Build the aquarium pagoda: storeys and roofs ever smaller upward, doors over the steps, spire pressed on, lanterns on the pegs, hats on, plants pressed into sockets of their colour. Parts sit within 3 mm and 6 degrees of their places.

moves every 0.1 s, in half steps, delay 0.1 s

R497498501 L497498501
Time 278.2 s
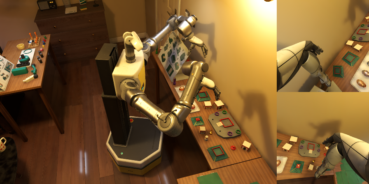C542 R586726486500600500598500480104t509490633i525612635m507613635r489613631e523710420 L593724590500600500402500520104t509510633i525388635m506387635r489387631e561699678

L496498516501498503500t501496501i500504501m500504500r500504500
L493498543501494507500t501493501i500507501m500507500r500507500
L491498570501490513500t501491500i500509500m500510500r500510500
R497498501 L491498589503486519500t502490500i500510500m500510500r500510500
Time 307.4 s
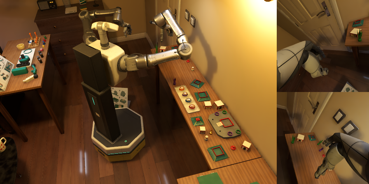C542 R543727669500600500566500575104t509490633i525612635m507613635r489613631e569710582 L458748733500600500444500417040t514477634i525421635m507421635r488421631e362700743

Rr500498500
Rr499474500
Ri501500500r499442481
Rr500438454
Rr501464447
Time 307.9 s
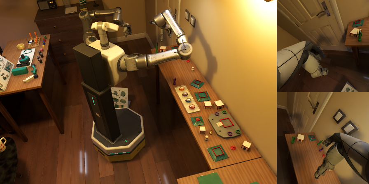C542 R543726669500600500566500575104t509490633i525612635m507613635r487565621e569709582 L458748733500600500444500417040t514477634i525421635m507421635r488421631e362700743

Rr502489466
hold
Rr501500494
R498502504t501504501i500498501m500498500r500501495
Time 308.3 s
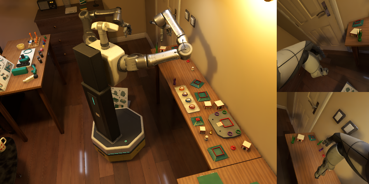C542 R543726669500600500566500575104t509490633i526612635m507613635r490543576e569709582 L458748733500600500444500417040t514477634i525421635m507421635r488421631e362700743

R498514521500496500500t501507501i500494501m500494500e500494506
R498528540500492500500t502510500i500491500m500491500e499498517
R500542556500490500500t502510500i500492499m500490500e499514534
R500552567500488500500t502510500m500490500e499532543
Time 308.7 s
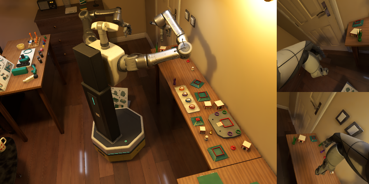C542 R543731675500600499564501577088t510500634i526603637m506605635r489544571e568709584 L458747733500600500444500417040t514477634i525421635m507421635r488421631e362700743

R502556574502486501500t501504500i500495499m500495500e496540550
R501556576503484499500t501504500i500495500m500495500e495546554
R500558578503486499500t500499500i500499500m501500500e493546553
R500558578503486499500t500512500i500495501m500494500r500500499
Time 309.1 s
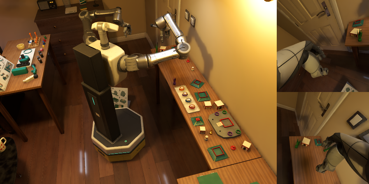C542 R543743691500600499555501584074t511507634i526596635m506597635r489544571e568716594 L458747734500600500444500417040t514477634i525421635m507421635r488421631e362700743

R500562578503486499500t500501500i500498500m500498500r500499500
R501560576503486499500t500507500i500495500m500496500
R501560576503484499500t499496500i500500499m501500500r500500501
R500558578503484499500m500501500
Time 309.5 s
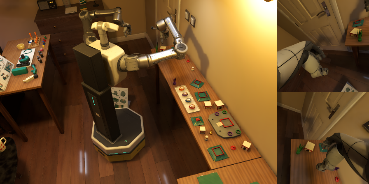C542 R544756709500600499546501589064t512512634i526592635m507593635r489543571e565724606 L458748733500600500444500417040t514477634i525421635m507421635r488421631e362700743

R500558578504486500500i500501500m500501500
R501558576504486500500
R501556570503488499500
R501550559503490499500
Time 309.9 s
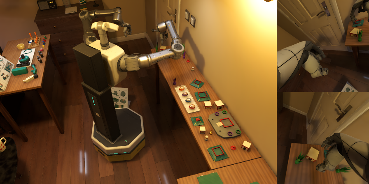C542 R544769726500600499536501593069t512508634i526593635m507594635r489543572e559731618 L458748734500600500444500417040t514477634i525421635m507421635r488421631e362700743

R499546539503492499500
R499540517
R500522504
hold
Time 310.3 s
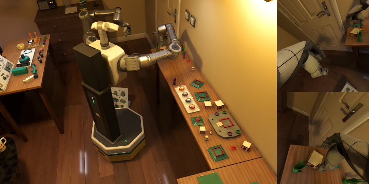C542 R544778733500600499531501595069t512508634i526593635m507594635r489543572e555736625 L458748734500600500444500417040t514477634i525421635m507421635r488421631e362700743

R501498498502500501500
hold
hold
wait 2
R500498496
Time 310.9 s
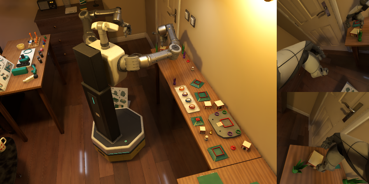C542 R544779734500600500531500595069t512508634i526593635m507594635r489543572e555737625 L458748734500600500444500417040t514477634i525421635m507421635r488421631e362700743

R500496494
hold
hold
R499500497
R500516496
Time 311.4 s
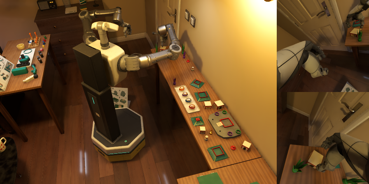C542 R544778733500600500531500595069t512508634i526593635m507594635r489543572e555737624 L458748733500600500444500417040t514477634i525421635m507421635r488421631e362700743

R500532496
R500542496e494532500
R500546496
R500540496
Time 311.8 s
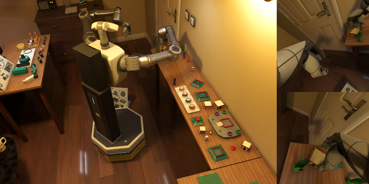C542 R544784733500600500531500595069t512508634i526593635m507594635r489543572e555740624 L458748734500600500444500417040t514477634i525421635m507421635r488421631e362700743

R501528498
R499516497
hold
hold
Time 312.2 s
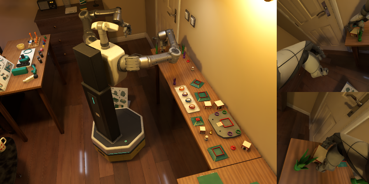C542 R544792733500600500531500595069t512508634i526593635m507594635r489543572e554744623 L458748734500600500444500417040t514477634i525421635m507421635r488421631e362700743

hold
Rt500503500i500496500m500496500
Rt501506500i500493500m500493500
Rt501509500i500495500m500490500
Rt501504500i500495500m500495500
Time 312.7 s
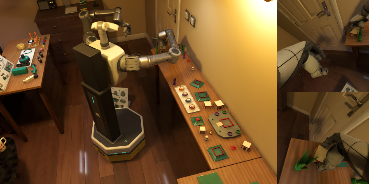C542 R544792733500600500531500595060t512513634i526588635m507589635r489543572e554744623 L458748734500600500444500417040t514477634i525421635m507421635r488421631e362700743

Rt501503500i500495500m499500500
Rt500505499i500497500m500497499r500500499
Rt501514498i499495499m500493498r500500497
Rt501520497i499491499m500490498r500500497
R500486496t501519497r500500497
R500468496t501521497i499489499m500489498r500500497
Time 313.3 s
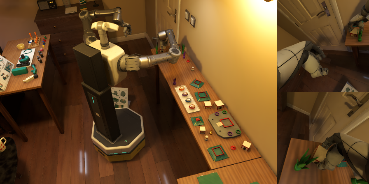C542 R544792733500600500531500595053t513516634i525586635m507586635r489544569e554744623 L458748734500600500444500417040t514477634i525421635m507421635r488421631e362700743

R497446497t501521497r500500497
R492428494t501521497r500500497
R488412493500502500500t501521497r500500497
R485402489t501521497m499489498r500501497e502454510
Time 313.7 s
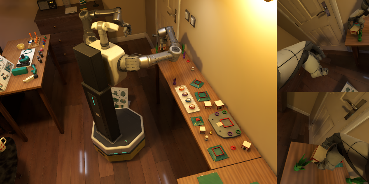C542 R543782732500600500531500595053t513516634i525585635m507585635r489544565e555739623 L458748734500600500444500417040t514477634i525421635m507421635r488421631e362700743

R480398490500502500500t501521497r500501497e500452511
R479398489500502500500t501521497e497452512
R475402487500502500500t501521497r500501498
R470416483t501521497
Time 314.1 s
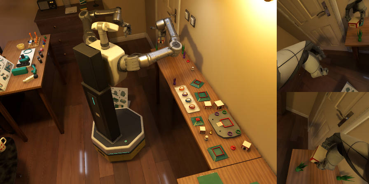C542 R539761731500600501533499594053t513516634i525585635m507585635r489545562e556728624 L458747734500600500444500417040t514477634i525421635m507421635r488421631e362700743

R465434481500502500500t501521497r499502499
R461458479t501521497
R468480482t501521496
Rt501521496i500490499
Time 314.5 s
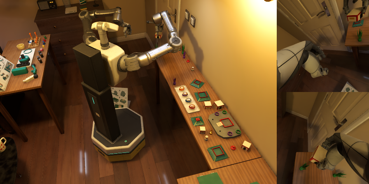C542 R532747727500600501534499594053t513516634i525585635m507585635r489547560e556720625 L458748733500600500444500417040t514477634i525421635m507421635r488421631e362700743

R497496497t501521497
Rt501521497
Rt501521497
Rt501521497
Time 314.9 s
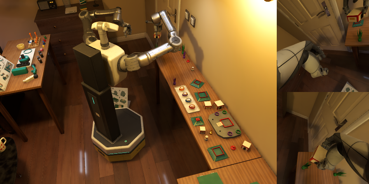C542 R530746726500600500534500594053t513516634i526585635m507585635r488547560e556719625 L458748734500600500444500417040t514477634i525421635m507421635r488421631e362700743

Rt501521497
R500498496500502500500t501521497 B499498497
Rt501521497 B497492486
R502496494500500500500t501521496 B494484472
R506496492t501521496 B491475458
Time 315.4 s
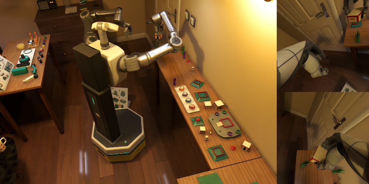C542 R534746721500600500538500593053t513516634i526585635m507585635r488547560e557719621 L462748731500600500442500419040t514477634i525421635m507421635r488421631e365700743

Rt501521497 B487468446
Rt501521497 B485464437
Rt501521497 B483461431
Rt501521497 B482459428
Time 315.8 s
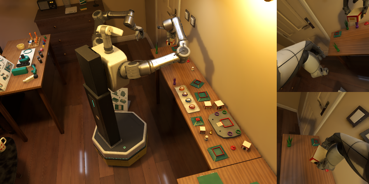C542 R561746685500600500553500585053t513516634i526585635m507585635r488547560e565719587 L491747706500600500429500430040t514477634i525421635m507421635r488421631e395700736

Rt501521496 B483459428
Rt501521496 B484461431
Rt501521497 B486465439
Rt501521497 B488470449
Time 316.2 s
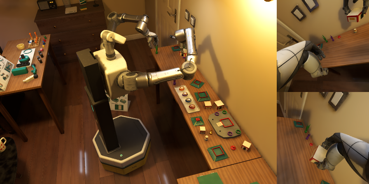C542 R583746635500600500569500572053t513516634i526585635m507585635r488547560e566719538 L520748670499600500416500446040t514477634i525421635m507421635r488421631e431700720

Rt501521497 B491478462
Rt501521497 B494486476
Rt501521497 B498494489
Rt501521497 B501494489
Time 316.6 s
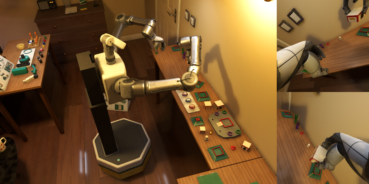C542 R589746610500600501576500565053t513516634i526585635m507585635r488547560e563719511 L530747651500600501411500455040t514477634i525421635m507421635r488421631e451700707

Rt501521496 B503487478
Rt501521496 B503478464
Rt501521497 B504469451
Rt501521497 B505463440
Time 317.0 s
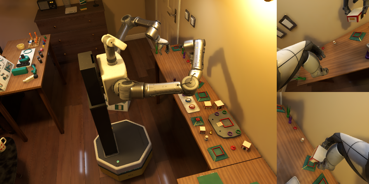C542 R597746592500600499581500558053t513516634i526585636m507585635r488547560e562719497 L541748638500600500407500462040t514477634i525421635m507421635r488421631e463700700

R498496495t501521497 B505458433
Rt501521497 B504456428
Rt501521497 B504456427
Rt501521497 B505457429
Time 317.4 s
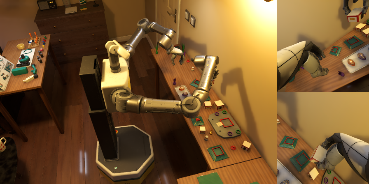C542 R607747545500600500590500543053t513516634i526585636m507585635r488547560e555719455 L560748601500600500402500479040t514477634i525421635m507421635r488421631e498700674

Rt501521496 B505460435
Rt501521496 B504466445
Rt501521497 B503473456
Rt501521497 B502482470
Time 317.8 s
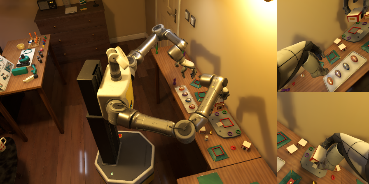C542 R609746490500600501597500523053t513516634i526585636m507585635r488547560e541719416 L574748554500600501400500500040t514477634i525421635m507421635r488421631e527700642

Rt501521497 B501491485
Rt501521497
Rt501521497
Rt501521497
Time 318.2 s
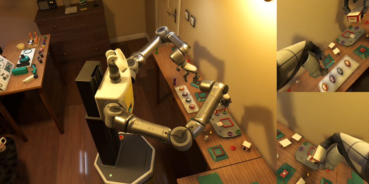C542 R607746480500600500598500520053t513516634i526585636m507585635r488547560e535719405 L576748545500600501400500504040t514477634i525421635m507421635r488421631e534700632

Rt501521496
Rt501521496
Rt501521497
Rt501521497
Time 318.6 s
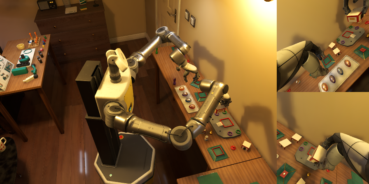C542 R607746480500600500598500519053t513516634i526585636m507585635r488547560e535719406 L576748545500600500400500504040t514477634i525421635m507421635r488421631e534700632

Rt501521497
Rt501521497
Rt501521497
R508512501t501521497
R523532503t501521497
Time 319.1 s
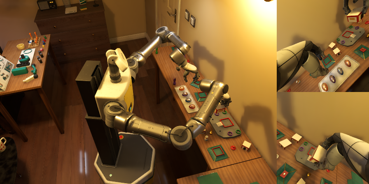C542 R607746480500600500598500520053t513516634i526585636m507585635r488547560e535719406 L576748546500600500400500504040t514477634i525421635m507421635r488421631e534700632

R537554505t501521496
R548568505t501521496i499490498
R553576509501498498500t501521497
R554578510t501521497
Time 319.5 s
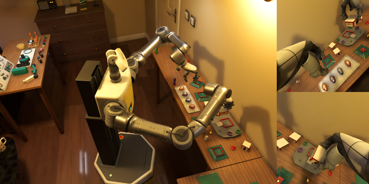C542 R615757482500600500598501520053t513516634i526585635m507585635r488547560e537724410 L576748546500600500400500504040t514477634i525421635m507421635r488421631e534700632

R553578507t501521497
R549572507t501522497i499490499m500490498
R534562506t501522496
R516550502t501522496e500538520
